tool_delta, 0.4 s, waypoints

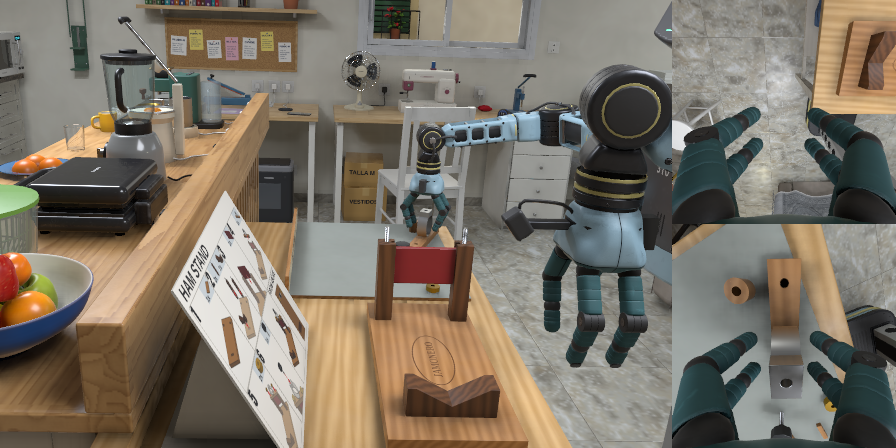R 244 514 1560, 1 100 0, 92 -1 -40, 52, tips 18 -34 131, 19 34 131, -19 34 131, -19 -34 131. L 248 291 550, 0 100 0, -2 0 100, 46, tips 19 31 131, 19 -31 131, -19 -31 131, -19 31 131. Base. Camera 573, 1 32 95, 100 -3 0

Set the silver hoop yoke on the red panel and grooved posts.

R498500532501500500501t500500500i500500500m500500500r500500500 L500500500500500500499t500500500i500500500m500500500 B500500500
